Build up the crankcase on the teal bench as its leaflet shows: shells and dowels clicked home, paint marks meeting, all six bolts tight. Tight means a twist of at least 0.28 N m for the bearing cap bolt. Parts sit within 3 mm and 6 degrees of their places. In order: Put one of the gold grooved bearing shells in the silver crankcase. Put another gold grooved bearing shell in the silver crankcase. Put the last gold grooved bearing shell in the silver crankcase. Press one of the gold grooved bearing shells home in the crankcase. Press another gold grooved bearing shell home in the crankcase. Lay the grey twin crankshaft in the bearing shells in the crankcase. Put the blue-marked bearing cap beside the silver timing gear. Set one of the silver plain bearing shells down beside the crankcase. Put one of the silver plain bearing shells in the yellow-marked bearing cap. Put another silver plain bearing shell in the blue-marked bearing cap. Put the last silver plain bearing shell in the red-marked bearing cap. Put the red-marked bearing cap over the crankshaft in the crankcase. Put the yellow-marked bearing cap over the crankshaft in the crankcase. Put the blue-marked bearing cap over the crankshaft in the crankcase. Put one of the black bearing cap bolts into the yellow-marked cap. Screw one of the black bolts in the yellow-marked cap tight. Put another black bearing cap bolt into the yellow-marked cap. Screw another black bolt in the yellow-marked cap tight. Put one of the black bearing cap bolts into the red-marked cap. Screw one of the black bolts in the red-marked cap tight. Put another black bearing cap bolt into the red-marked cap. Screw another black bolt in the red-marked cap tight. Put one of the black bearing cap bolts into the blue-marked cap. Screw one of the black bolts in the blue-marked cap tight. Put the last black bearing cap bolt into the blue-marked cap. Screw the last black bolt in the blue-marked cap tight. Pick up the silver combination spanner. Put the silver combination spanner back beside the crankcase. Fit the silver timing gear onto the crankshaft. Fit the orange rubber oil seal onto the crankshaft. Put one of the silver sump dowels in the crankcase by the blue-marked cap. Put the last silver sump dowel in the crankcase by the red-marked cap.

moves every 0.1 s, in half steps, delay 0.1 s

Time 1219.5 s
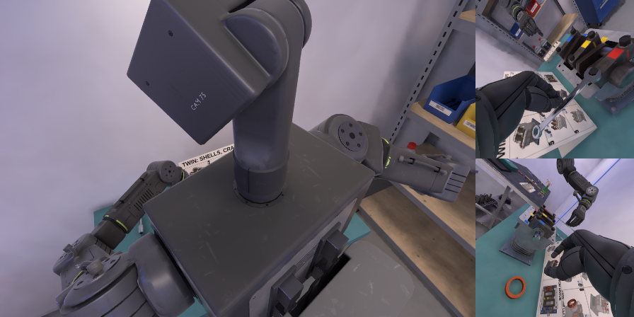C546 R539683391475597494406475476010t512523605i513556605m506537562r492534555l482533550e606618344 L455684381496600506405498468000t512458603i519456606m503458605r489458602l476456592e408634304

L506498500t503483491m500506497
Lt503482490i497513494
L502498498500502500500t503484491i497512494
Lt503486493i496510496
Lt503488493i496508496
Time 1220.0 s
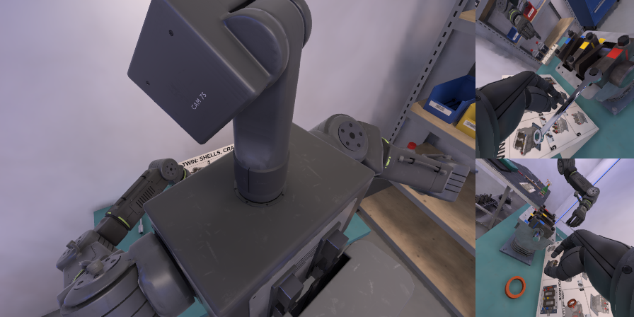C546 R539683391475597494406475476010t512523605i513556605m506537562r492534555l482533550e606618344 L456684382497600506404498473000t513452600i520462603m503461604r489458602l476456592e409634306

Lm501504498
Lt504491496i499509496m501503499
Lt504490495i500509496
Lt504491495i500508496
L498500496t502496498i499505498m501502499
Lt502496498i497504498
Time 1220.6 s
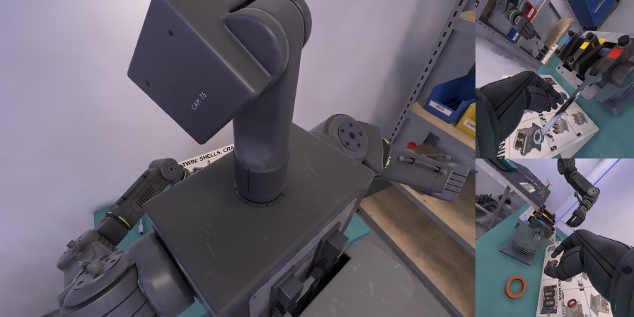C546 R539683391475597494406475476010t512523605i513556605m506537562r492534555l482533550e606618344 L456684382497600506404498473000t513451600i520461604m503461604r489458602l476456592e409634306

Lt502493496i497506497m500503498
Li498507497
hold
Li499508497
L502498498500504500500i499507497
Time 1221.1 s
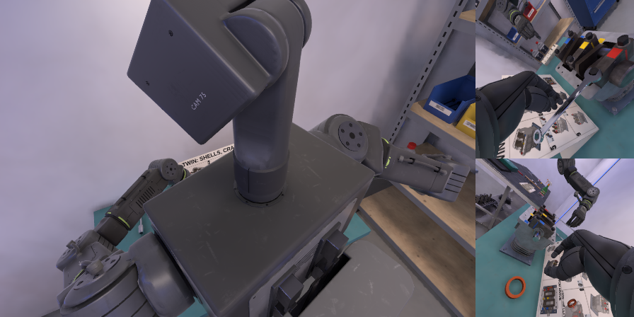C546 R539683391475597494406475476010t512523605i513556605m506537562r492534555l482533550e606618344 L456684382497600506404498473000t511451600i518460604m503461604r489458602l476456592e409634306

L506498500500506500500t503494497m501502499
L508498500500510500500
L508498500500512500500t503493497
L506498500t503492496m501503499
Lt503493497
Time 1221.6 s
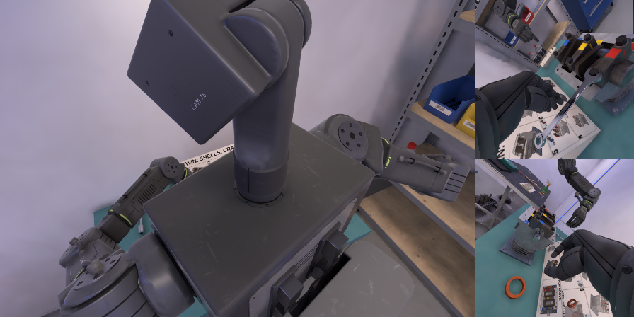C546 R539683391475597494406475476010t512523605i513556605m506537562r492534555l482533550e606618344 L457684382497600506402498479000t512451600i519460604m503461604r489458602l476456592e410634308

Lt502496498i498505498m500502499
hold
Lt502497499
Lt502498499i499505498m501501499
Lm501501499
hold
Lt503495498i499507497m500502499
Lt503493497i499508497m500503499
Lt503494497i499507497
Lt502498499i499505497m501501499
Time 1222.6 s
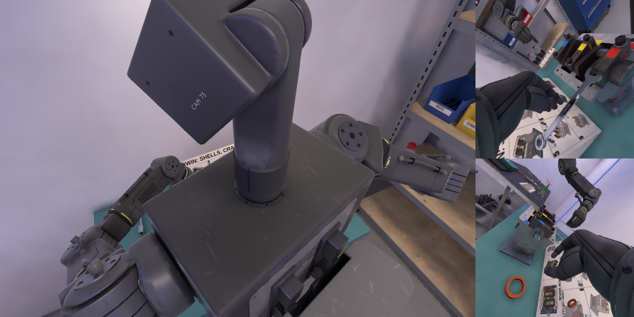C546 R539683391475597494406475476010t512523605i513556605m506537562r492534555l482533550e606618344 L458684382497600506402498480000t511452600i518459605m503461604r489458602l476456592e410634309

Lt502502501i499504499m501500500
Lt502498499i499505498m501501499
Lt503494497i499507497m500503499
Lt502496498i499506497m500502499
Lt502495498i499506497
Lt502496498
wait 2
Lt503495498
Lt503494497i498506498
Lt503495498
Lt502497498i499506498
Lt503499500i500505498m501501500
Lt502500500
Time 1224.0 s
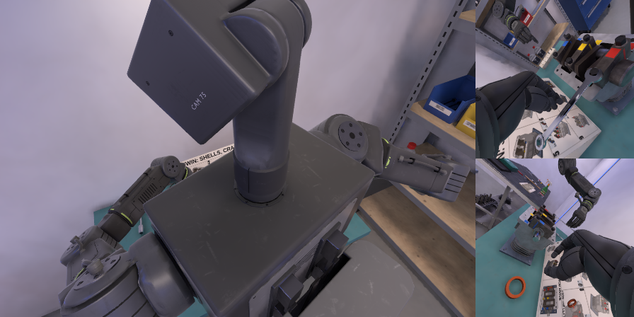C546 R539683391475597494406475476010t512523605i513556605m506537562r492534555l482533550e606618344 L458684382497600506402498480000t511451600i517459605m503461604r489458602l476456592e410634309

Lt502498499m500501499
Lt502499499
Lt502497498i498506497m500501499
Lt503493497i498507497m501502499
Lt503489495i498509496m501503499
Lt504489494m501503498
Lt503496498i500507497m500502499
Lt504498499i501506498m501502499
Lt504495498i501507497m501503499
hold
Lt502495498m500502499
Lt502497499i498505498m500501499
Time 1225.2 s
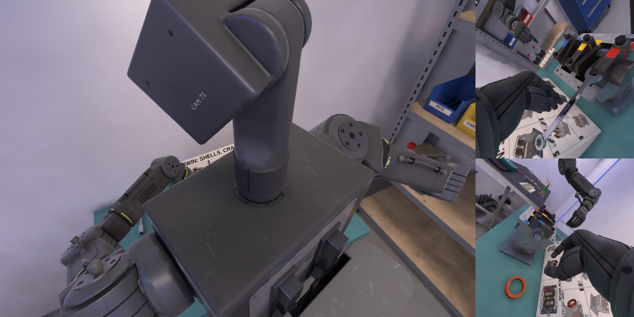C546 R539683391475597494406475476010t512523605i513556605m506537562r492534555l482533550e606618344 L458684382497600506402498480000t512452600i518460605m504461604r489458602l476456592e410634309

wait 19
Lt503497498
hold
hold
Lt503494497i499508496m501502499
Lt503492496i499509496m501503499
Lt503491495m501503498
Lt503490495i499509496
Lt503491495i499508496m500503498
Lt504489494i500510495m500503499
hold
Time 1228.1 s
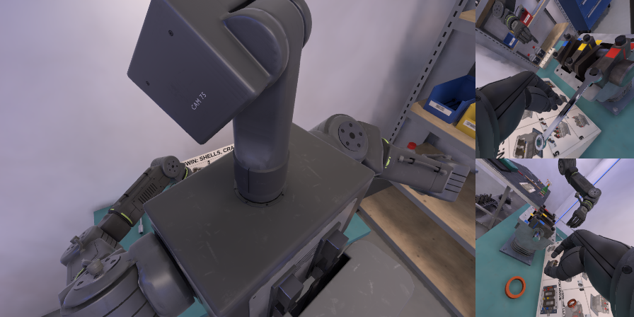C546 R539683391475597494406475476010t512523605i513556605m506537562r492534555l482533550e606618344 L458684382497600506402498480000t510452600i516461604m504464601r489458602l476456592e410634309

Li501508496m500500501
Lt506490495i501507497m500499501
Lt505491495
hold
Li501507497
Lt505489494i501508496
Lt505488494m500500501
hold
Lt504490494
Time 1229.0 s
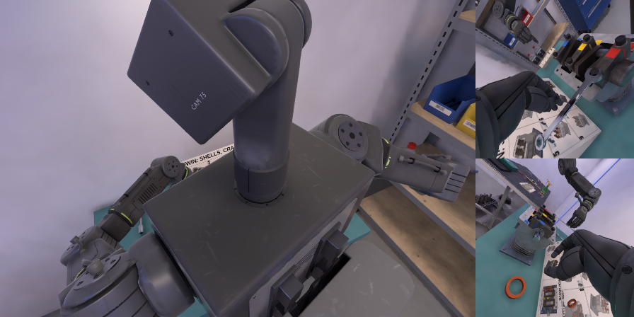C546 R539683391475597494406475476010t512523605i513556605m506537562r492534555l482533550e606618344 L458684382497600506402498480000t511451600i517462603m503464602r489458602l476456592e410634309

Lt504495497i500505498m500499501
Lt504495498
Lt504492496i499507497m501500500
Li498506497
Lt502495498i498505498m500499500
Lt503493496i498507497m499500500
Lt503492496i499507497m500499501
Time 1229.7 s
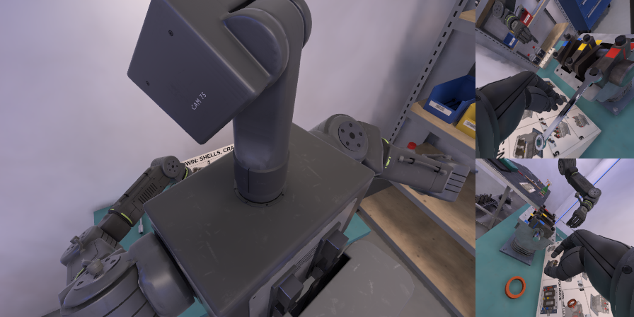C546 R539683391475597494406475476010t512523605i513556605m506537562r492534555l482533550e606618344 L458684382497600506402498480000t511451600i517461604m504464602r489458602l476456592e410634309

Lt503495498i500506498
Lm500498502
Lt503497499i499505498
Lt501512504i499499500m499494503
hold
Lt501510504
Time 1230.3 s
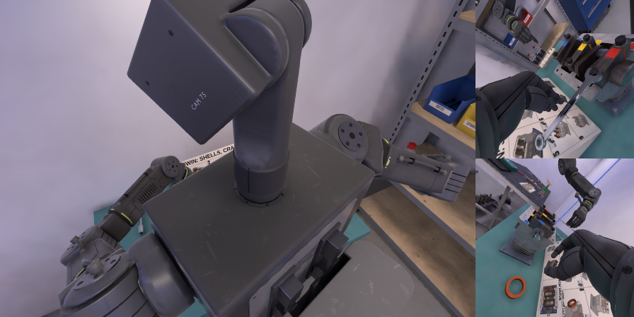C546 R539683391475597494406475476010t512523605i513556605m506537562r492534555l482533550e606618344 L458684382497600506402498480000t511452600i518459605m504464602r489458602l476456592e410634309

Lt502500500i499505498m500496503
Lt502499500
Lt502503501i499503499m500495503
hold
Lt502502501
Lt502496499i499506498m500496502
Lt502495498m500497502
Lt502499500i499505498m500496503
Lt501504502i499502499m499495503
hold
Lt502498499i499505498m500496502
Lt503497499i499506498m500497502
Lt503496498
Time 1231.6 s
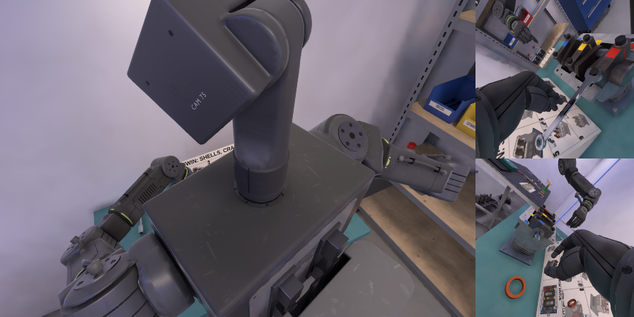C546 R539683391475597494406475476010t512523605i513556605m506537562r492534555l482533550e606618344 L458684382497600506402498480000t511453601i518459605m504465601r489458602l476456592e410634309

Lt502498499m500497502
Lt501506502i499501499m500494503
Lt501505502i499502499m500495503
Lt502501501i499504499m500496503
Lt502497499i499506498m500496503
Lt502498500i499505498
Lt502503501i499502499m499495503
Lt501505502i499501499m499494503
Lt501506502
Lt502500500i499504498m500495503
Lt503499500i499505498
Lt503496499i499506498m500496503
hold
Lt502500500i499504498m500495503
Lt502503501i500502499
Lt502499499i499504498
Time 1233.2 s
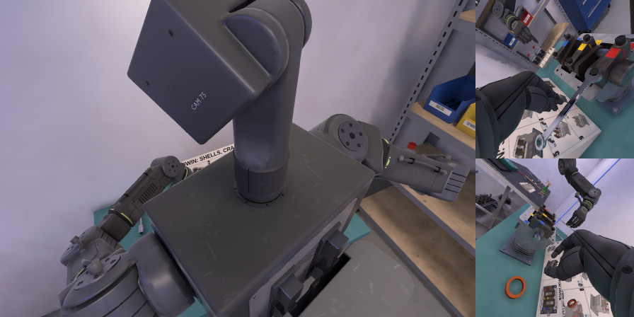C546 R539683391475597494406475476010t512523605i513556605m506537562r492534555l482533550e606618344 L458684382497600506402498480000t511454601i518459605m504465601r489458602l476456592e410634309

Lt503491496i499508497m500498502
Lt503488494i498510496m500499501
Lt503490495i499509496m500498501
Lt502501500i500504498m499495503
Lt503498499i501506498m500495503
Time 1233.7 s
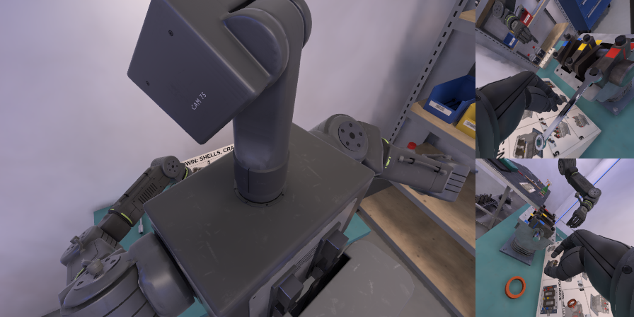C546 R539683391475597494406475476010t512523605i513556605m506537562r492534555l482533550e606618344 L458684382497600506402498480000t510453601i516459605m504466600r489458602l476456592e410634309

Lt503493496i498508496m500497502
Lt503489495i498510496m500498502
Lt503491495i499509496
Lt504490495
Lt504495498i500508497m500496503
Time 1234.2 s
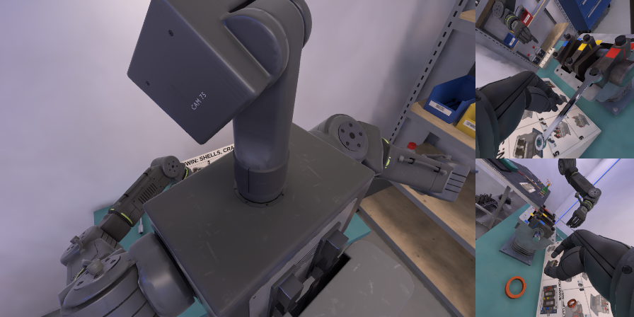C546 R539683391475597494406475476010t512523605i513556605m506537562r492534555l482533550e606618344 L458684382497600506402498480000t511453600i518460605m504466600r489458602l476456592e410634309

Lt501507503i499500500m499493504
Li499499500
Lt502503501i499503499m499494504
Lt502502501
Lt502501501
Lt502498500i499505498m500494504
Lt502500501i499504499
Lt502504502i500502499m499493504
hold
Lt502505502i499502499
Lt501509503i499499500m499492505
hold
Lt502505501i500501499m499493504
Lt502505502
Lt502502501i499503499
Lt502501501i499503499m499493504
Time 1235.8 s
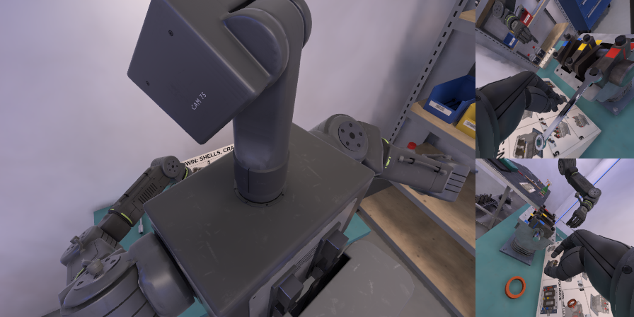C546 R539683391475597494406475476010t512523605i513556605m506537562r492534555l482533550e606618344 L458684382497600506402498480000t511455601i518459605m504467600r489458602l476456592e410634309

Lt502503501i499502499
Lt502501501i499503499
Lt502500501
Lt502499500i499504498m499494504
Lt502504501i500502499m499493504
Lt502500500i500504499m500494504
Lt503495498i499506498m500495503
Lt503492496i498508497m500496503
